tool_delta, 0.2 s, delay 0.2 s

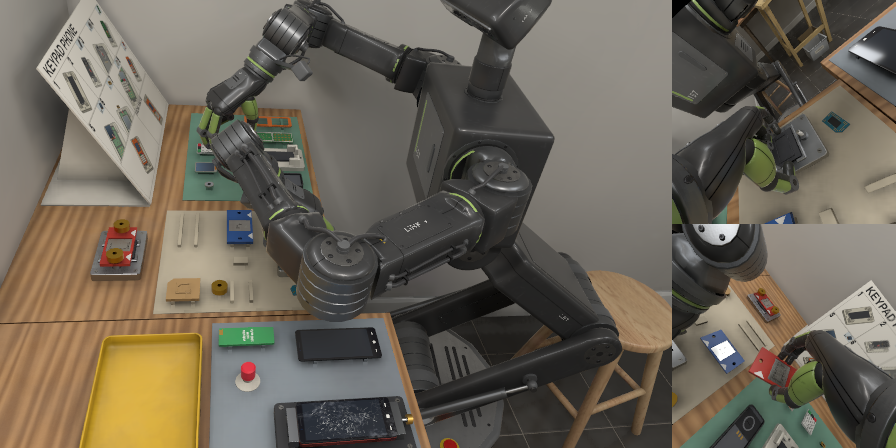R -131 535 924, -1 100 0, -85 -1 -52, 41, tips 15 19 125, 24 74 126, 6 75 125, -10 43 56, -22 42 51. L 8 643 771, 1 100 0, -99 1 -15, 30, tips 16 -16 107, 16 -78 108, 7 -45 64, -10 -42 57, -22 -41 52. Camera 656, 7 60 80, 99 -12 0

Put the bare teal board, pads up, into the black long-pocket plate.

R500500500500500500485t501522495i499488498m500489497r500499500l500500500 L500500494500500500501t500500500i500500500m500501507r500501504l501502504
